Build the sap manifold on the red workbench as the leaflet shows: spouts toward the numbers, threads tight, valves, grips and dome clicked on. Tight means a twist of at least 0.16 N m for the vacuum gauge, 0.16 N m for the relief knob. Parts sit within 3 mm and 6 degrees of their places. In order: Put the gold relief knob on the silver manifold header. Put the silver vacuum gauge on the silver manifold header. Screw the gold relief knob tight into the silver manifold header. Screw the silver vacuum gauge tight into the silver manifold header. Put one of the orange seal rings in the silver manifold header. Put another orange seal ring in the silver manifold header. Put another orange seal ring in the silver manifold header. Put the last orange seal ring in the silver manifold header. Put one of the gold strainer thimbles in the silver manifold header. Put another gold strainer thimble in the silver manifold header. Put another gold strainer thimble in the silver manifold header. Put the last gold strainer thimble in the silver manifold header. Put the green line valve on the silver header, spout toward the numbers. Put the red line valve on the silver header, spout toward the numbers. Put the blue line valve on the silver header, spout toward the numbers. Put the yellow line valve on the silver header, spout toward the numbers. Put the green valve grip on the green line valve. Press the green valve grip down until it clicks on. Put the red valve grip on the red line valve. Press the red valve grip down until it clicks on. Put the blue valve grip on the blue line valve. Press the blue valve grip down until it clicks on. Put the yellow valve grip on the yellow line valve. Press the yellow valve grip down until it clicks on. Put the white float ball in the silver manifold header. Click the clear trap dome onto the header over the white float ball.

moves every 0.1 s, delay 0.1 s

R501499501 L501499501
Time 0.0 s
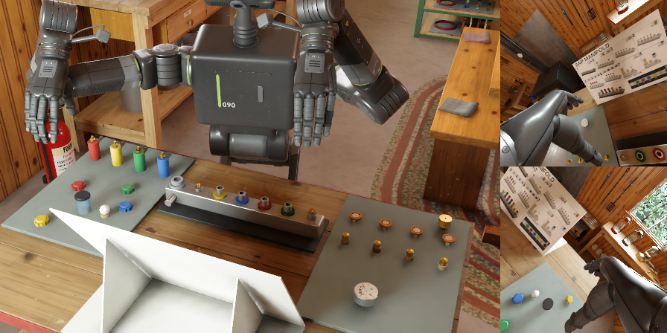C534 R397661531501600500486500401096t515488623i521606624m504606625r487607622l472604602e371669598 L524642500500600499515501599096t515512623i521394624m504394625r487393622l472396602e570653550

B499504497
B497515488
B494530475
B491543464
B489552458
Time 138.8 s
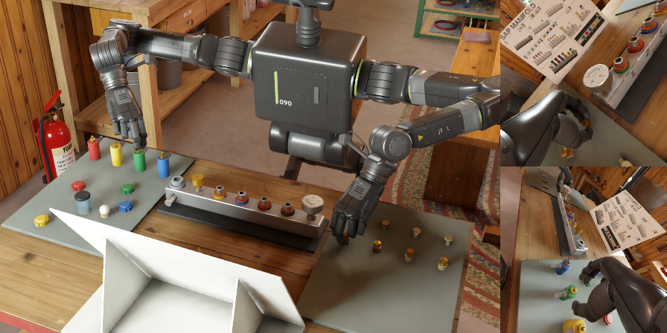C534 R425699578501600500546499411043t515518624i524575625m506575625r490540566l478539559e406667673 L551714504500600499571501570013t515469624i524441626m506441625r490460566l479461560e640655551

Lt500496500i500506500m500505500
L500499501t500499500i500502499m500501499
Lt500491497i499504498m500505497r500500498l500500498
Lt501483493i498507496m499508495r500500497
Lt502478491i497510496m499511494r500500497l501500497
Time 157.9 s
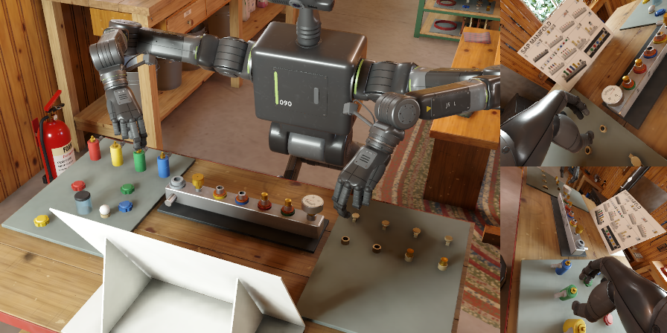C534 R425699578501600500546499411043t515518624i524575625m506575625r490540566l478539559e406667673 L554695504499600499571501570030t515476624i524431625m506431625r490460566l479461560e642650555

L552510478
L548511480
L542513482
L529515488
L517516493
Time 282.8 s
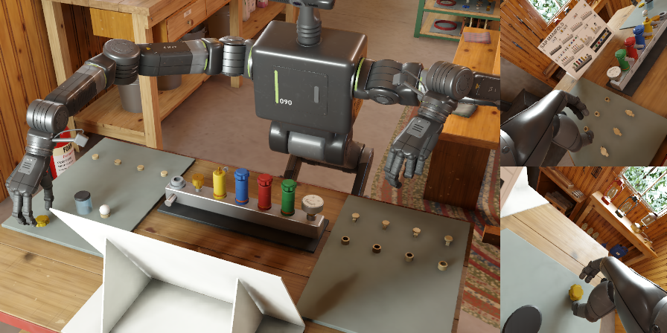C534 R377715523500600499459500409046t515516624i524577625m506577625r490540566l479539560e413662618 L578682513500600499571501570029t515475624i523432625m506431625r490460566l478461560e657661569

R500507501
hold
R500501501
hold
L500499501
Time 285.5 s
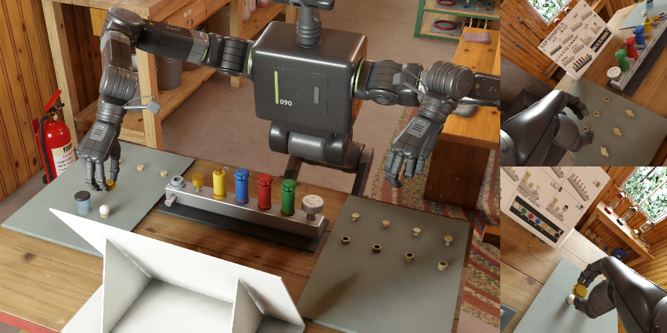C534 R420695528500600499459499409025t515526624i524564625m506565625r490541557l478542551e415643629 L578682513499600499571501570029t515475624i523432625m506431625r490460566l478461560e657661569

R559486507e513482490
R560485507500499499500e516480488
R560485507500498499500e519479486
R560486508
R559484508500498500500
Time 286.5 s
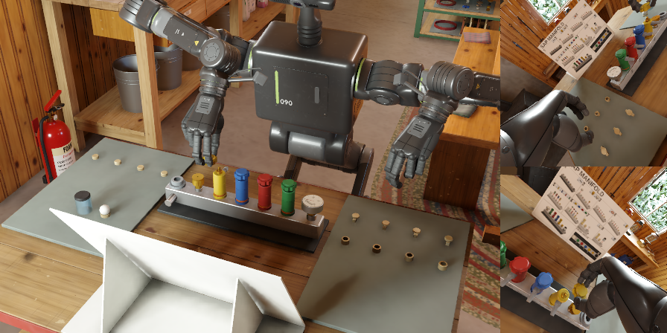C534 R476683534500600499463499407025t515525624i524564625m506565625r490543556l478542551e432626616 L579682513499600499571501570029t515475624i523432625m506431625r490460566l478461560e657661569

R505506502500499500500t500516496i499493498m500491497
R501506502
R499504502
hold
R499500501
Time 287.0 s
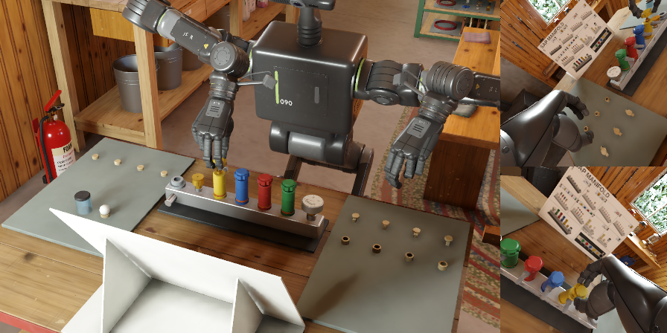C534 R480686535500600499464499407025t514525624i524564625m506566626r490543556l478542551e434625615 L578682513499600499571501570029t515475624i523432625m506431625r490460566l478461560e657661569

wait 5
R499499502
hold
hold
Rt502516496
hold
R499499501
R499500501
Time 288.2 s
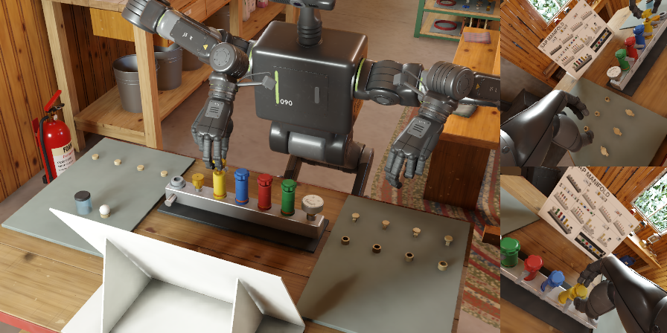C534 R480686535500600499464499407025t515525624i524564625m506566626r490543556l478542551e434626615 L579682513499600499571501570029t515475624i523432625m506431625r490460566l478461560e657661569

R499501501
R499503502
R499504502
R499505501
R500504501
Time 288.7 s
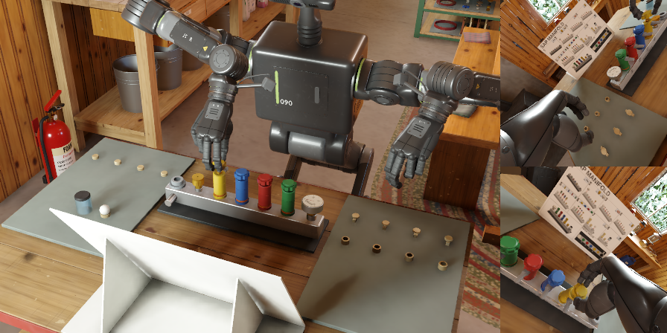C534 R479688535500600499464499407025t515525624i524564625m506566626r490543556l478542551e433626615 L579682513499600499571501570029t515475624i523432625m506431625r490460566l478461560e657661569

R500503501
hold
hold
hold
Rt501512497i499495498m500493497
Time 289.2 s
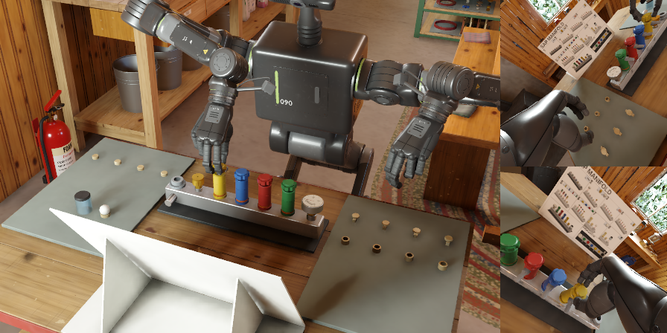C534 R479689535500600499464499407025t515525624i524564625m506566626r490543556l478542551e433627614 L579682513499600499571501570029t515475624i523432625m506431625r490460566l478461560e657661569

Rt500504499i500498499m500498499
Rt500499500i500501500m500501500
Rt500499500i500501500
Rt500499500i500502500m500502500
Rt500498500i500503500m500502500
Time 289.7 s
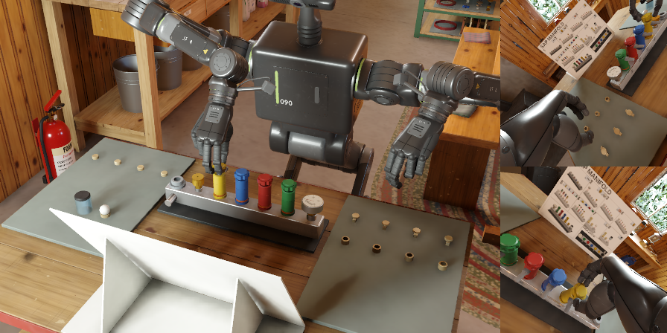C534 R479689535500600499464499407029t515523624i524566625m506567626r490543556l478542551e433627614 L579682513499600499571501570029t515475624i523432625m506431625r490460566l478461560e657661569

Rt500495500i500507500m500507500r500499501l500499501
Rt500493500i500509500m500509500r500499502
Rt500496500m500507500r500498506l500499504
Rr500499504l501499504
Rr500499507l501499506
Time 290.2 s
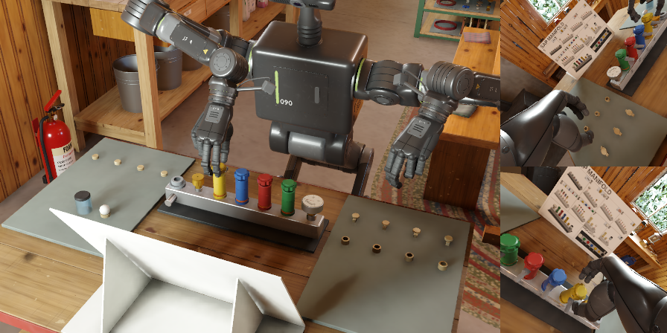C534 R479689535500600499464499407044t515517624i524576625m507577626r490541560l478540553e433627614 L579682513499600499571501570029t515475624i523432625m506431625r490460566l478461560e657661569

hold
Rr500499503l500499504
Rr500500502l500500502
Rr500500501l500500501
R499496502
R499492502
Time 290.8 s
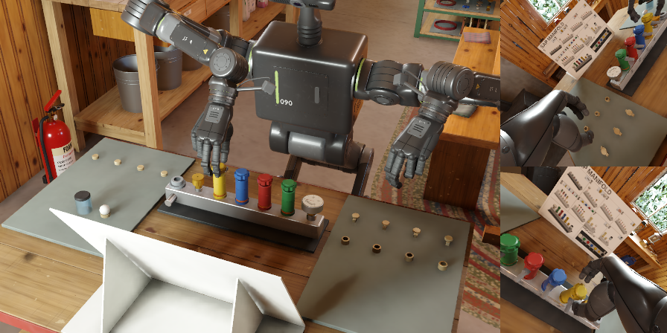C534 R479689535500600499464499407045t515517624i524576625m507577626r490540566l478539559e433627614 L579682513499600499571501570029t515475624i523432625m506431625r490460566l478461560e657661569

R499489501
R499490499
R497493494
R494496490
R493498488
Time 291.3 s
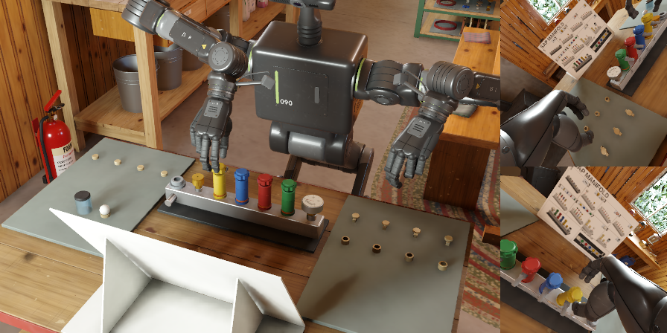C534 R479685533500600499464499407045t515517624i524576625m507577626r490540566l478539559e433626614 L579682513499600499571501570029t515475624i523432625m506431625r490460566l478461560e657661569

R493499488
R495500491
R497502496e502500497
R499503499e502499499
R500502501
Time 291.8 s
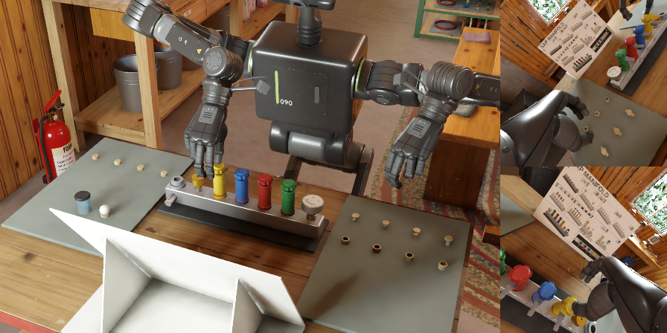C534 R476686529500600499464499407045t515517624i524576625m507577626r490540566l478539559e434628612 L578682513499600499571501570029t515475624i523432625m506431625r490460566l478461560e657661569

R500503501
R499502501
R499503502
R499504502t501501500
hold
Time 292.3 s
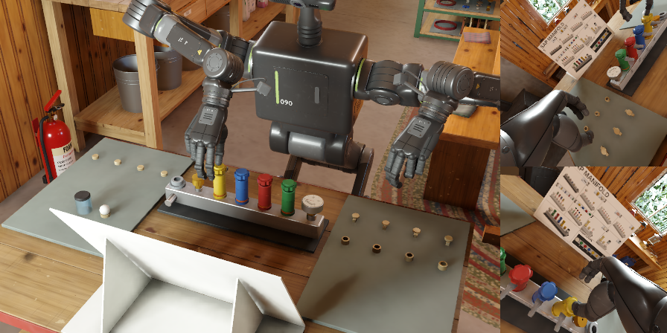C534 R477687529500600499464499407044t515517624i524576625m507577626r490540566l478539559e434628612 L579682513499600499571501570029t515475624i523432625m506431625r490460566l478461560e657661569

hold
R498493501500500500500t500501500m500499499
R494484501500499500500t501507499i499497500m500496499r500500499l501500499
R480481501499496500500t501515497i499493499m500492498r500500497l501500497
R464489502499494500500t502522495i499489498m499489497e480507518
R451504502500493500500t499497501i500501501m500501501r500500501l500500501e473516521
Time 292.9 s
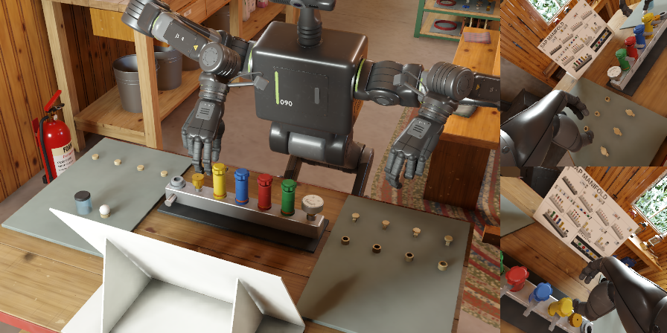C534 R472682528500600499467500406028t516528622i523571624m506571624r490540564l479539558e430629616 L579682513499600499571501570029t515475624i523432625m506431625r490460566l478461560e657661569

R444517502500493500500t499489503e471523520
R442525502500493500500i500505501e471528520
R443523501500493500500i500501500l500500501e474527520
R444523501500493500500t500498500e478527517
R445523501499492500500e481526516
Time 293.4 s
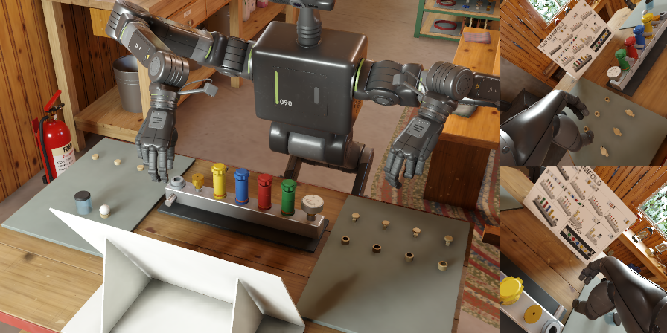C534 R445691528501600500479500402037t515521625i523573625m506573625r490540566l479539559e417641626 L578682513499600499571501570029t515475624i523432625m506431625r490460566l478461560e657661569

R444524502499492500500e484525514
R445522502500493500500
R449520502500494500500
R458517501499494500500
R471515502499495501500
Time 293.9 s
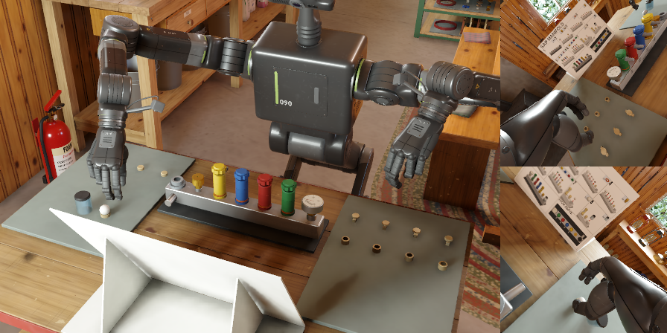C534 R418703529501600500491500400038t515520624i523573625m506573625r490540566l479539560e410653631 L578682513499600499571501570029t515475624i523432625m506431625r490460566l478461560e657661569

R484513502500497501500
R493510501
R498507501
R500504501
R500502501
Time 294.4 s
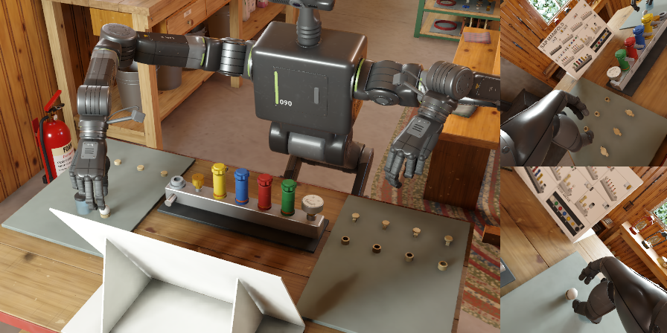C534 R412708529500600500495500400038t515520624i523573625m506573625r490540566l479539560e409656631 L578682513499600499571501570029t515475624i523432625m506431625r490460566l478461560e657661569

R500501501
hold
hold
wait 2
R501507502
R502514503e499503501
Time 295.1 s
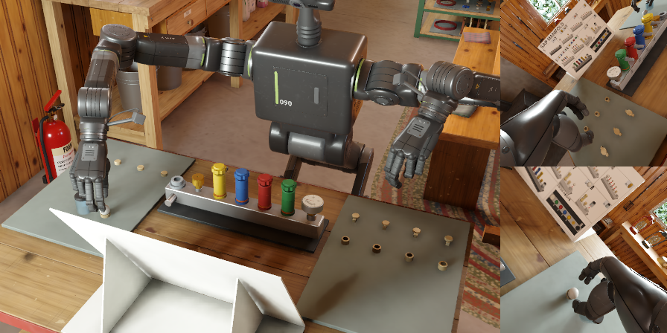C534 R412709529500600500495500400038t515520624i523573625m506573625r490540566l479539560e409657631 L578682513499600499571501570029t515475624i523432625m506431625r490460566l478461560e657661569

R502516503e499504501
R501511501e500501500
R500507501
hold
hold
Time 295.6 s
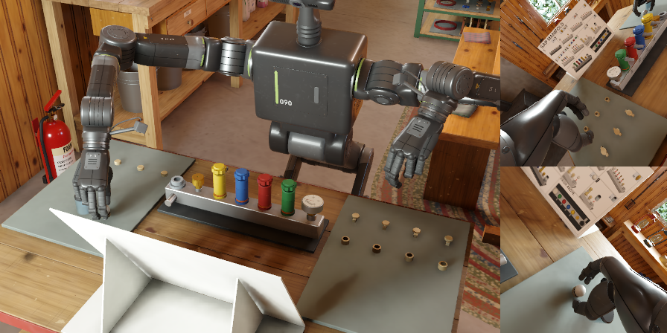C534 R412716529500600500495500400038t515520624i523573625m506573625r490540566l479539560e409658631 L578682513500600499571501570029t515475624i523432625m506431625r490460566l478461560e657661569

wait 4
R501498500
hold
hold
R500499501
hold
Rt500506500i500494500m500494500
Rt500511500i500489500m500489500
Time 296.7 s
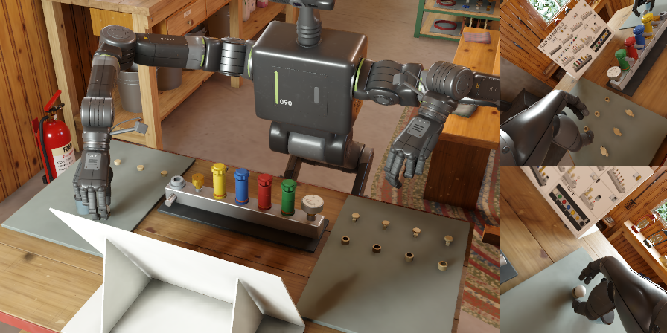C534 R412715529500600500495500400038t515521624i523573625m506573625r490540566l479539560e409658631 L578682513499600499571501570029t515475624i523432625m506431625r490460566l478461560e657661569

Rt500512500i500488500m500488500
Rt500503499i500498499m500498499
R500499501t501507498i500499499m500499499r500500498l500500498
Rt501514495i499497498m499496497r500500497
Rt501515495i499493498m499493497l501500497
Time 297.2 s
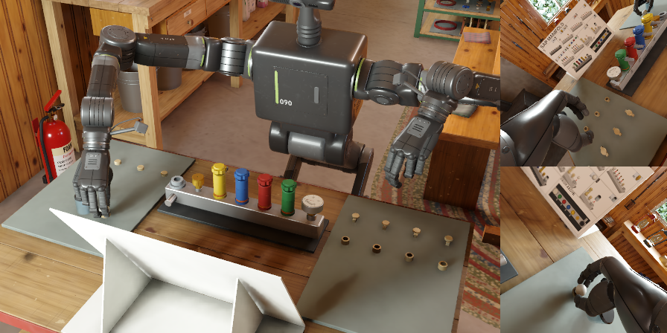C534 R412715529500600500495500400019t515530624i524564625m507564625r490540565l479539558e409658631 L578682513499600499571501570029t515475624i523432625m506431625r490460566l478461560e657661569

Rt501515496i499492498m500492497r500500497
Ri499491498m500492497r500500497l501501498
Rr500500497l501500498
Rr500500497l500500498
Rt501515495l500500498
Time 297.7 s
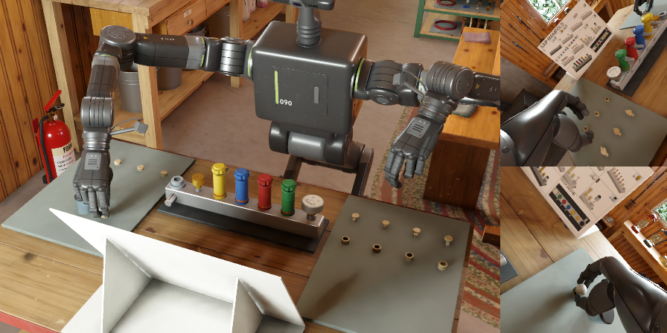C534 R412715529500600500495500400017t515531624i524563625m506563624r490540560l479540555e409658631 L578682513500600499571501570029t515475624i523432625m506431625r490460566l478461560e657661569

Rr500501497l500500498
hold
R500493501l500501498
R501483502
R509473504r499501499
R524468510
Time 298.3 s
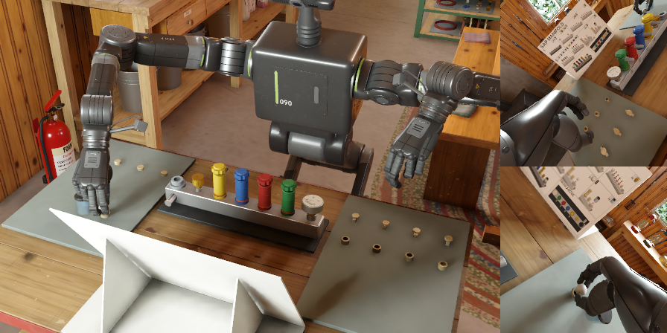C534 R413712529500600500495500400017t515531624i524563625m506563624r490541557l479541551e409656632 L578682513500600499571501570029t515475624i523432625m506431625r490460566l478461560e657661569

R538471515m500493498r499501499l500501499
R548479520e502483511
R554486522
R556489524
R553489522
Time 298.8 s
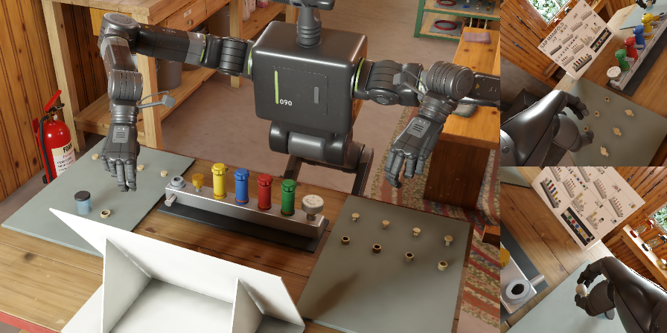C534 R431701536500600499495499400017t515531624i524563625m506563625r490542556l478542551e410650636 L578682513499600499571501570029t515475624i523432625m506431625r490460566l478461560e657661569

R547489520
R538493516e505489497
R525500511e503493498
R514505507e501497499
R505507504e500501499
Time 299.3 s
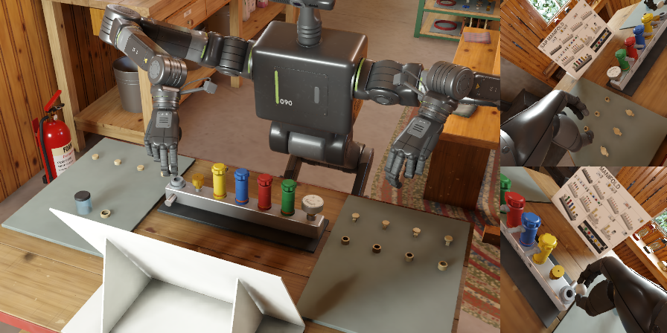C534 R452698545500600499495499400017t515531624i524563625m506563625r490542556l478542551e412644636 L578682513499600499571501570029t515475624i523432625m506431625r490460566l478461560e657661569

R501505502e499501500
R499504501
hold
hold
R500499501
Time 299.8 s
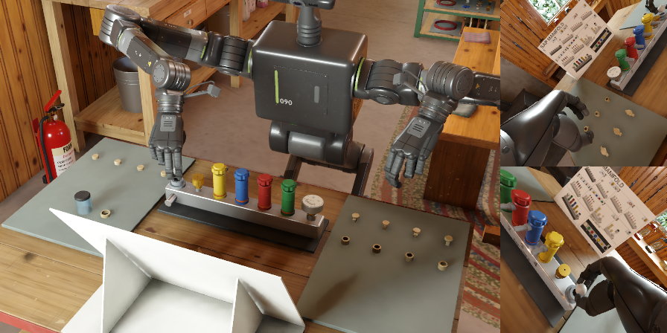C534 R454701546500600500495500400017t515531624i524563625m506563625r490542556l478542551e412645636 L578682513499600499571501570029t515475624i523432625m506431625r490460566l478461560e657661569

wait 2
R500500502
R500502504
R500504504t501514496i498491497r500501500
R500505503
R499504502
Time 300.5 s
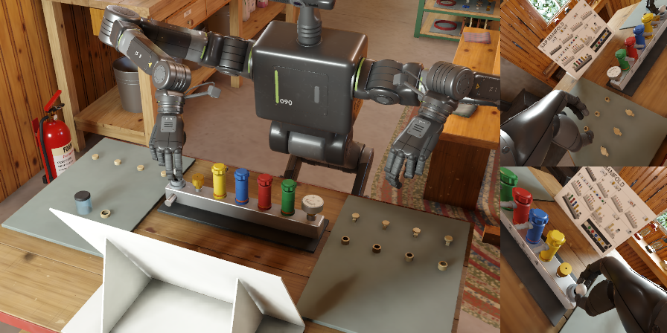C534 R454702546500600500495500400017t515531624i523563625m506563625r490543556l478542551e411646636 L578682513499600499571501570029t515475624i523432625m506431625r490460566l478461560e657661569

R499503502
R499502501
R500501501
hold
hold
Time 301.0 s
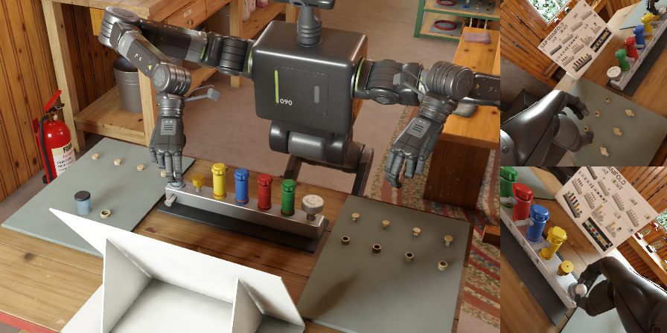C534 R454703546500600500495500400017t515531624i523563625m506563625r490543556l478542551e411646636 L578682513499600499571501570029t515475624i523432625m506431625r490460566l478461560e657661569

hold
Rt500511497i499494498m500495498
Rt500504499i500498499m500498499
Rt500499500i500501500m500501500
Rt500499500i500501500m500501500
Rt500498500i500502500m500502500
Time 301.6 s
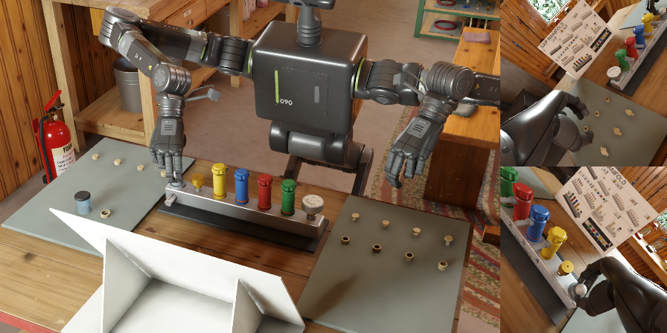C534 R454704546500600500495500400019t515530624i523564625m506564625r490543556l478542551e411646636 L578682513499600499571501570029t515475624i523432625m506431625r490460566l478461560e657661569

Rt500498500i500502500m500502500
Rt500494500i500506500m500506500r500499501l500499501
Rt500489500i500511500m500512500r500499502
Rt500487500i500513500m500513500r500498506l500499504
Rr500499504
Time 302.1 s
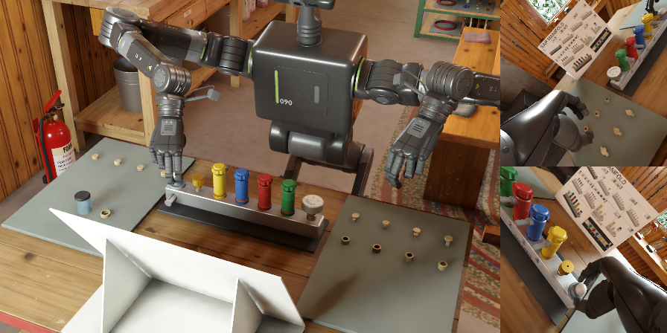C534 R454704546500600500495500400038t515521624i523573625m506574625r490542557l478541552e411646636 L578682513499600499571501570029t515475624i523432625m506431625r490460566l478461560e657661569

Rr500498504l501499506
Rr500498503
Rr500499503l501499504
hold
Rr500501502
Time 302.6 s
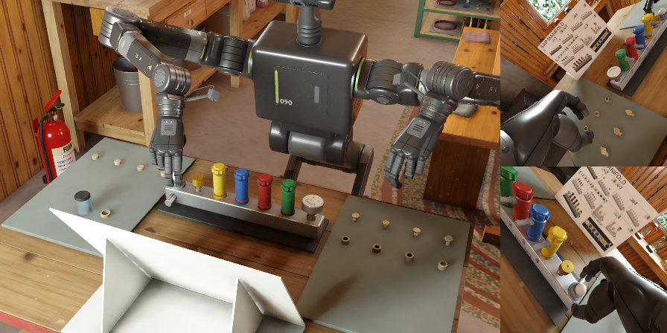C534 R454704546500600500495500400051t515514624i523580625m506580625r490539565l479539559e411646636 L578682513499600499571501570029t515475624i523432625m506431625r490460566l478461560e657661569

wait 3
R500497501
R499489501
R495480501
R480477497
R464481494
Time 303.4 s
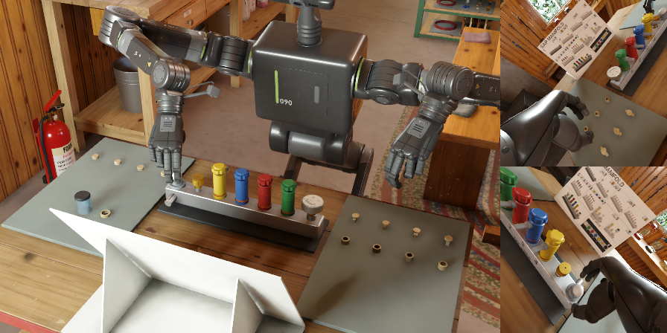C534 R452699546500600500495500400051t515514624i523580625m506580625r490540566l479539559e411645638 L578682513499600499571501570029t515475624i523432625m506431625r490460566l478461560e657661569

R451491490e495507511
R444500489e495510508
R442505488e495512505
R442507488e496512501
R443507488499500500500e497511497
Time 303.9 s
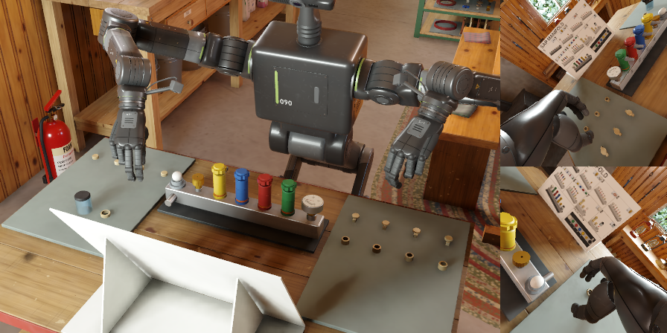C534 R430697541501600500495500400051t515514624i523580625m506580625r490540566l479539559e409649641 L578682513499600499571501570029t515475624i523432625m506431625r490460566l478461560e657661569

R445507489e498511493
R450505490e499510490
R457506491e500509489
R470506493e501505490
R482508496e500505493
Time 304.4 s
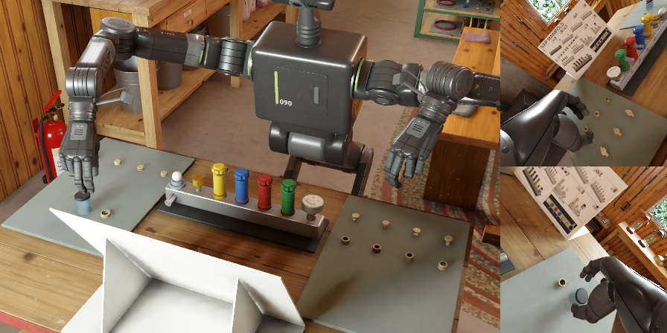C534 R404700535501600500495500400051t515514624i523580625m506580625r490540566l479539559e408654637 L578682513500600499571501570029t515475624i523432625m506431625r490460566l478461560e657661569

R492508500
R498506501
R500503501
R501503501
R500501501
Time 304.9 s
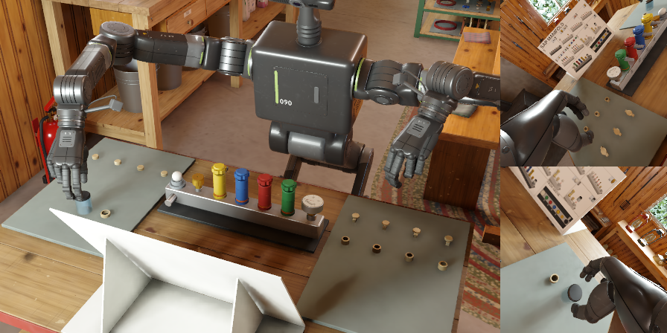C534 R399704534501600499495499400051t515514624i523580625m506580625r490540566l479539559e408656636 L578682513500600499571501570029t515475624i523432625m506431625r490460566l478461560e657661569

hold
hold
hold
R501505501
R502512502
R501517502
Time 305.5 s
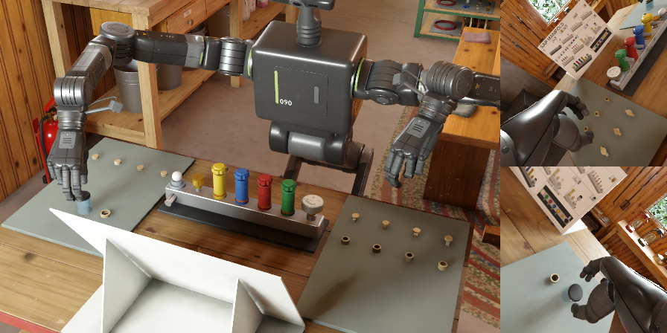C534 R399705534501600499495499400051t515514624i523580625m506580625r490540566l479539559e408657636 L578682513499600499571501570029t515475624i523432625m506431625r490460566l478461560e657661569

R500516502
R500513501
R501508501
R501504501
hold
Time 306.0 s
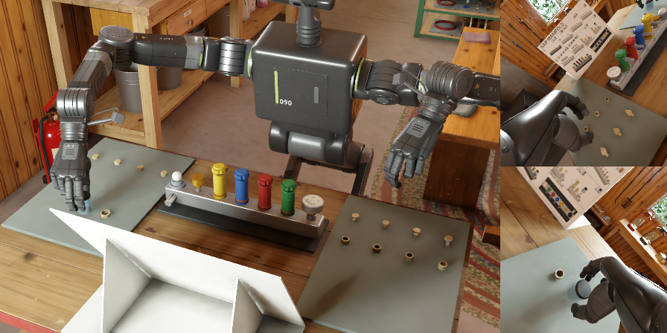C534 R399713534501600499495499400051t515514624i523580625m506580625r490540566l479539559e407660636 L578682513500600499571501570029t515475624i523432625m506431625r490460566l478461560e657661569

R500499501
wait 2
Rt500506500i500495500m500495500
Rt500511500i500489500m500489500
Rt500512500i500489500m500488500
Rt501500500i500499500m500499500
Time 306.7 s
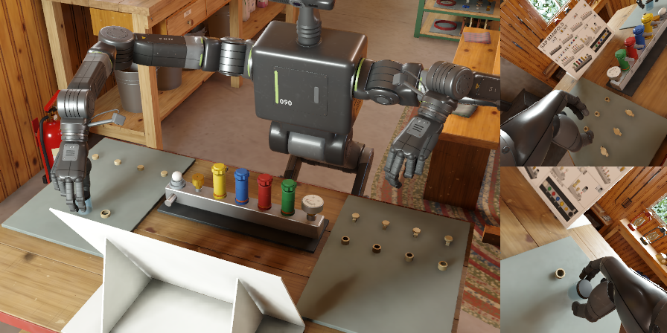C534 R399713534501600499495499400041t515519624i523575625m506575625r490540566l479539559e407660636 L578682513500600499571501570029t515475624i523432625m506431625r490460566l478461560e657661569

Rt501506499i500499500m500498499l500500499
Rt502515497i499494499m500494498r500500497l500500498
Rt502524493i499488497m500488496l501500497
Rt501521494r500500497
Rt501522493i499487497m499488496r500500497l501501497
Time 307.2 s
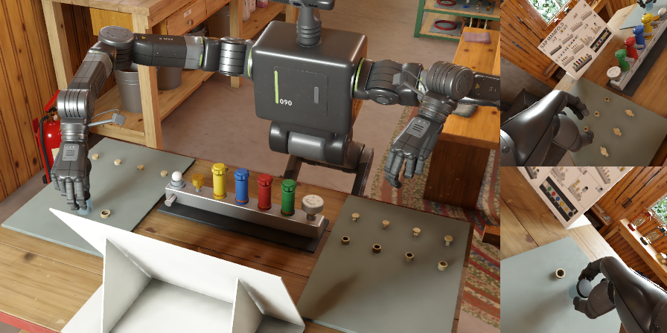C534 R399713534501600499495499400029t516526624i524570625m507570625r490540563l479539557e407660636 L578682513500600499571501570029t515475624i523432625m506431625r490460566l478461560e657661569

hold
Ri498488497r500500497l500500498
Rr500501497l500500498
hold
hold
